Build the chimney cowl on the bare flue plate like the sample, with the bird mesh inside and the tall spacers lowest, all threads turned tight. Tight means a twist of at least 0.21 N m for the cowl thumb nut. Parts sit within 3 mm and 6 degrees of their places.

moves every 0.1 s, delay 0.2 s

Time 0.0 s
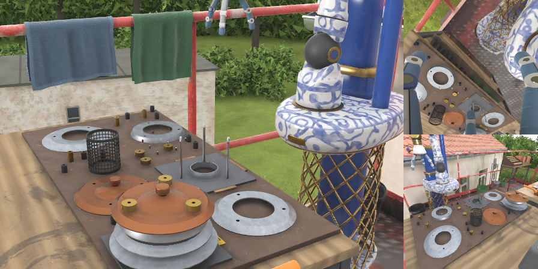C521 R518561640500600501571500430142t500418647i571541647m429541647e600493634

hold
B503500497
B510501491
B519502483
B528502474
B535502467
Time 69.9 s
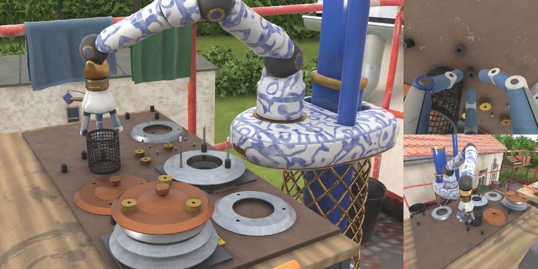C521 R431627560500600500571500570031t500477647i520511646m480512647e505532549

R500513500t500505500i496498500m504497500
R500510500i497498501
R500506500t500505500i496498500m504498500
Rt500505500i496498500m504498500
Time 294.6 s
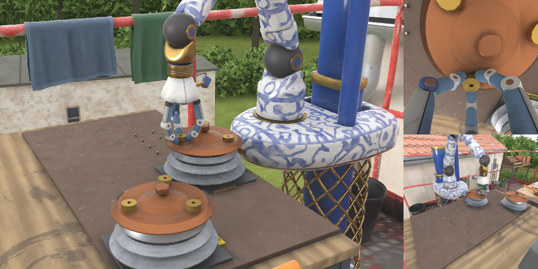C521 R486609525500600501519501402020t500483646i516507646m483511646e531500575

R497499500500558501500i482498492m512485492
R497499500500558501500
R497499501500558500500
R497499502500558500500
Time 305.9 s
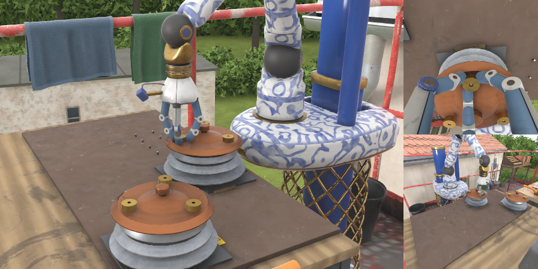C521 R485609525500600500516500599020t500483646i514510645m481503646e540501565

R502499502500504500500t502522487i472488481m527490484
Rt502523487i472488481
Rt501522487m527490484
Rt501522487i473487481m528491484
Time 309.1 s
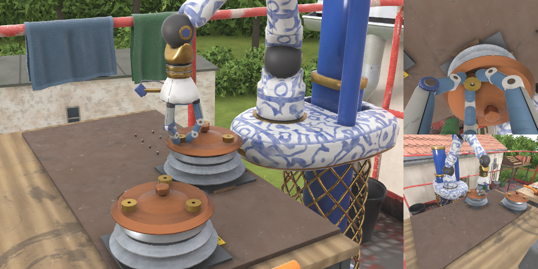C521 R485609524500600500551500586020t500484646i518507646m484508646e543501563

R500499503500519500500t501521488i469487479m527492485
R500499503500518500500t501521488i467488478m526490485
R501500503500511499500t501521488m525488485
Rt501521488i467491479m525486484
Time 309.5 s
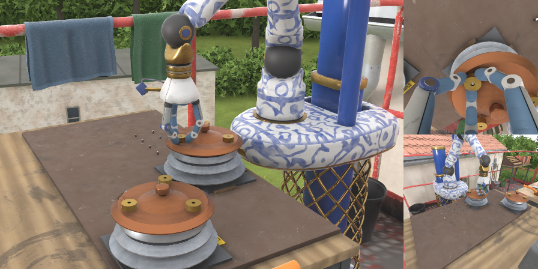C521 R485609524500600500568500574020t500484646i519504645m485511646e543502562

R501499503501500500500t502521488i467493479
Rt502521488i467494479m524485484
Rt502521488i466495479m524484484
Rt502521488
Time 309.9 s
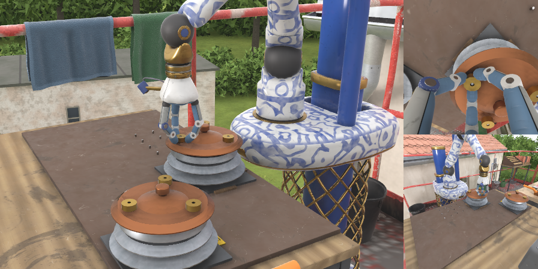C521 R485609524500600500575500566019t500484646i518503645m485511646e544502561

Rt502521488i466496480m524483484
Rt502521488
Rt502521488i466497479m524482483
Rt502521488i465497479
Rt502521488i465498479m524481483
Rt502520488i465498480
Rt502520488i465499480m524481483
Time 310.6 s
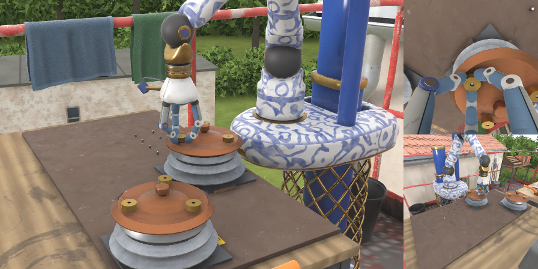C521 R485609525500600500575500567019t500485646i518504645m484511646e544502561

Rt502520488m524480482
Rt502520488i465499479
Rt502520488i465499479
Rt502520488i464500479m524480482
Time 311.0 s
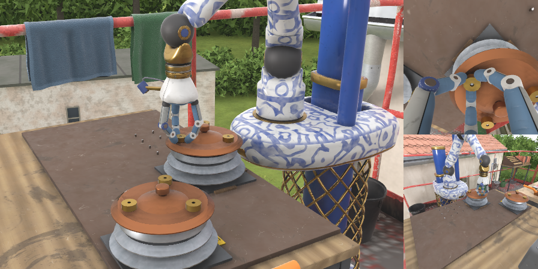C521 R485609525500600500575500567019t500485645i517505645m483510647e544502561

Rt503520488
Rt503520488m524479482
Rt503520489i465500479
Rt503520489i465500479
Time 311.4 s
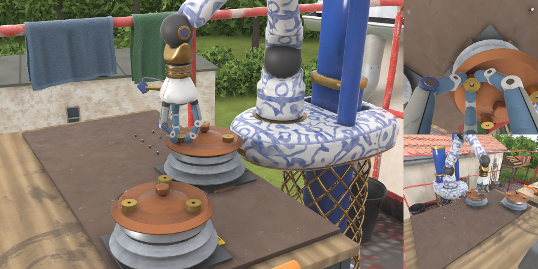C521 R485609525500600500575500567019t500485645i516506645m483510647e544502561

Rt503520489i464499479
Rt503520489
Rt503520489i466497479
Rt502514493i476497487m518487489
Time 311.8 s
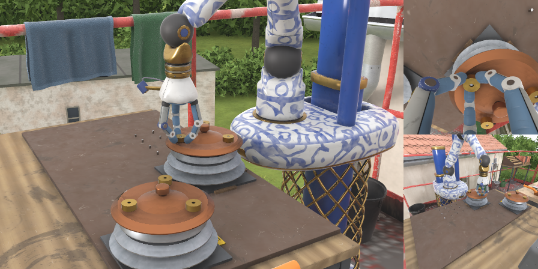C521 R484609525500600500575500567019t500485645i515508645m481508647e544502561

Rt500503498i494500498m505497498
Rt500499500i500501500m499500500
Rt500499500i501501500m499501500
Rt500499500i500502500m498501500
Rt500499499i501502500m498501500
Rt500494499i505505500m495504500
Rt500491499i508506500
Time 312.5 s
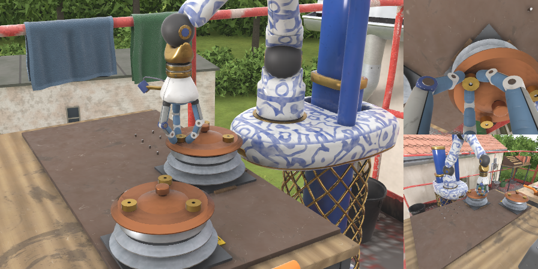C521 R485609525500600500575500566025t500480647i518509646m479509647e544502561

Rt500492500i506504500m497504499
Rt500496501i502502501m499502500
Rt500500501i500500501
R500500500500499500500
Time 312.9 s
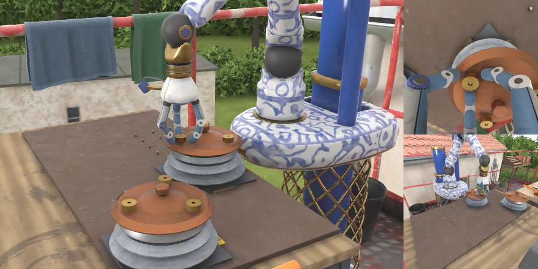C521 R485609525500600500575500567040t500472646i524514646m475513646e544502561

R500500500500497500500
R500499500500494500500
R500499500500487500500
R500499500499472500500
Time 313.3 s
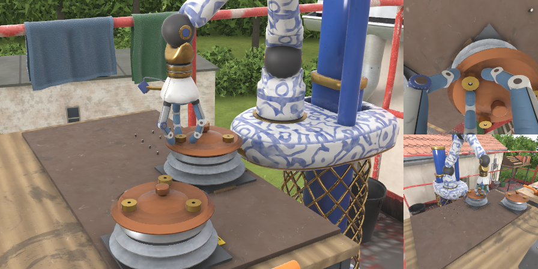C521 R485609525500600500572500569040t500472647i524514647m475513647e544502561

R500499500499458500500m501501500
R499500501500451501500
R499501500500448501500
R500501500500448500500
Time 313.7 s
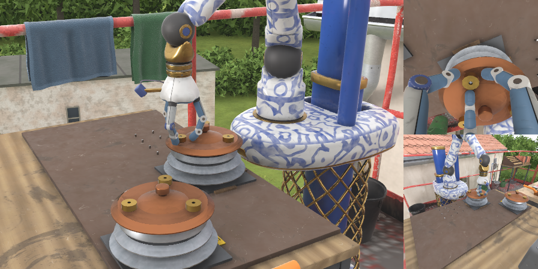C521 R485609525500600500540500592039t500472647i524514647m476512647e542501564

R500501501500448500500m499503501
R500501501499448500500
R500501500499454500500t500504500i496498500m502500501
R500500500500475500500t500505500i495497500m503498500
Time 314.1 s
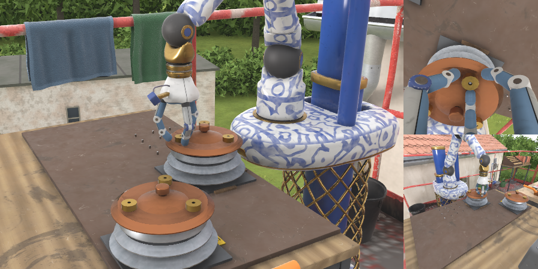C521 R485609525500600500453500588038t500472647i524514647m478513646e539500566

R500500500500493500500t500505500i495497500m504497500
Rt500505500i495497500m504497500
Rt500505500i495497500m504497500
Rt500501500i495497500m504497500
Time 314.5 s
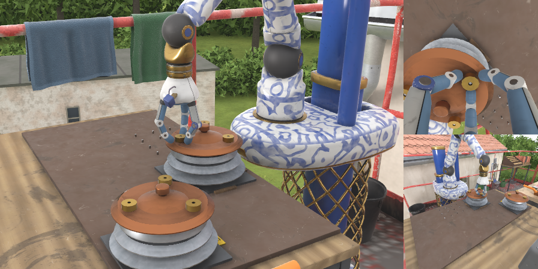C521 R485609525500600500427500568029t500477647i519511647m480512647e538500568

Rt500499500i499500500m505497500
Rt500507497i492495496m507496497
R500500500t500517493i481489489m517490490
Rt500522489i474486483m523487484
R500500500500503500500t500518492i478488487m520489488
R500499500500514500500i479488487
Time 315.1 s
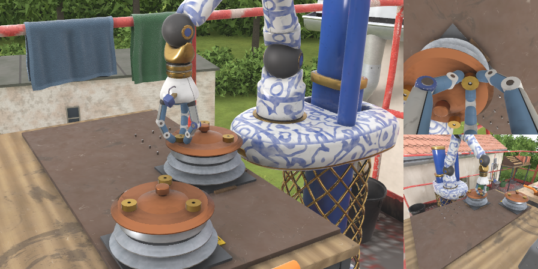C521 R485609525500600500427500568022t500480647i516509647m484509647e538500568

R500499501500523500500
R500499500500527500500i478490487m519487488
R500499500500524500500t500518491i475491485m519484486
R500499500500513500500t500520490i471491483m521481484
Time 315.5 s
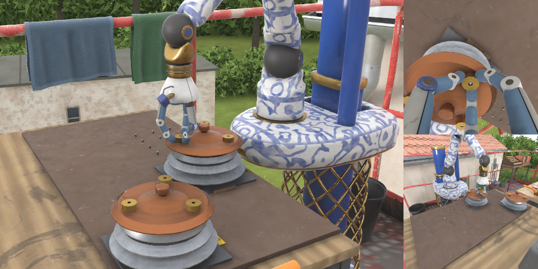C521 R485609525500600500437500578020t500481646i517507647m485510646e539500567

Rt500521488i468491480m522478481
Rt500522488i467492480m522477481
Ri467493480m521476481
Ri466494480m521475481
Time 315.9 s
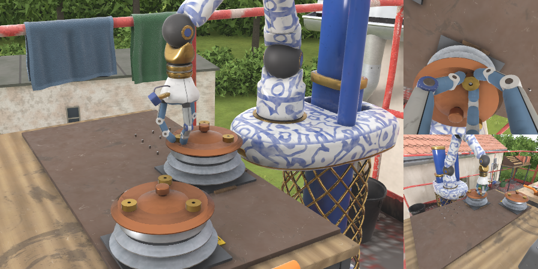C521 R485609525500600500460500592020t500482646i518504646m488513646e539500567

hold
hold
Ri465496479m520474480
hold
hold
R500499501t501521488i465497479m520473480
hold
Rt501521488i464498479m520472480
hold
Rt501521488i464499479m519471479
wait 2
R500499500500500500500t501511495i480499492m512484491
R500499500500498500500t500501500i500499500m501500500
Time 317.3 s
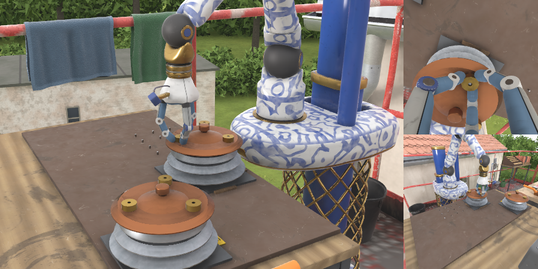C521 R485609525500600500460500591020t500482646i516506646m486511646e539500567

Rt500499500i502499500m500501500
Rt500499500m499501500
R500498501t500499499i501501499m498500499
R500495501t500501499i499500499m501498499
